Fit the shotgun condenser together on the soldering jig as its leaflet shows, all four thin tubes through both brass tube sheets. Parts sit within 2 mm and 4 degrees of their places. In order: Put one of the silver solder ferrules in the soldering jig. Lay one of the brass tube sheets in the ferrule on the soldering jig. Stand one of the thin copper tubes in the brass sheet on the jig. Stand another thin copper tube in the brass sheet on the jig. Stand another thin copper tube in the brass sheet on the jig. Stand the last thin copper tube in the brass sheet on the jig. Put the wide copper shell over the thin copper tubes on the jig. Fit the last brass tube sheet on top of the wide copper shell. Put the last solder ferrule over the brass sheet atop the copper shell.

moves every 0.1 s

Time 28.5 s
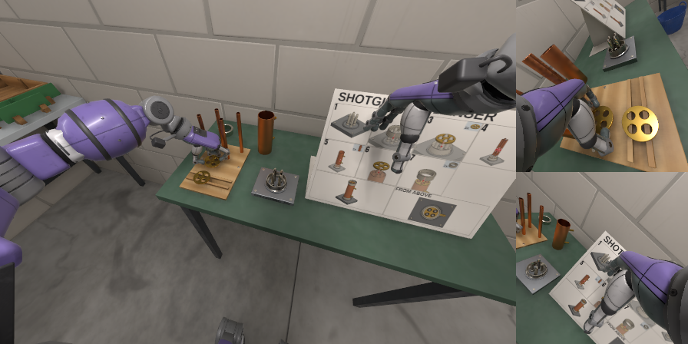C550 R562555319500600500503500600096t515488623i521606624m504606625r487607622e618521246 L464607357499600500403499477030t516484608i516422608m506455564r490458556e399552294 E517550

L500493500
hold
hold
hold
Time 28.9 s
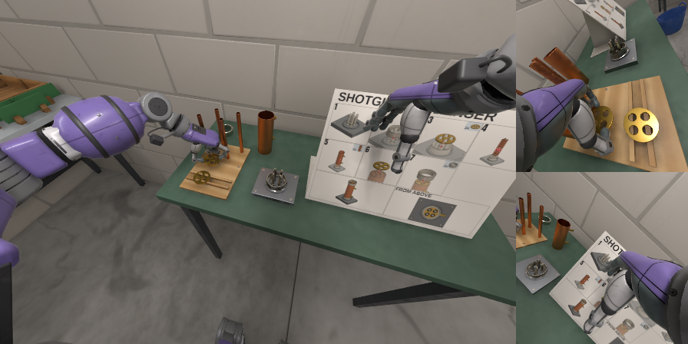C550 R562555319500600500503500600096t515488623i521606624m504606625r487607622e618521246 L464605357499600500403499477030t516484608i516422608m506455564r490458556e398551294 E517550

L501490496
L501480490
L501471483499500499500
L502468477
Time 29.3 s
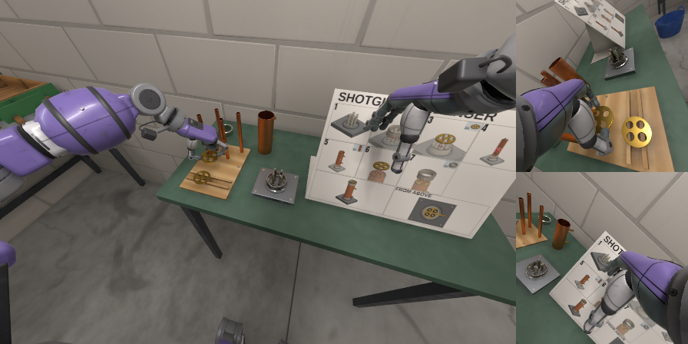C550 R562555319500600500503500600096t515488623i521606624m504606625r487607622e618521246 L464597352499600499403499477030t516484608i516422608m506455564r490458556e396548292 E517550

L504467475499499499500
L507468474499499499500
L515474475498499499500e494486496
L524480477
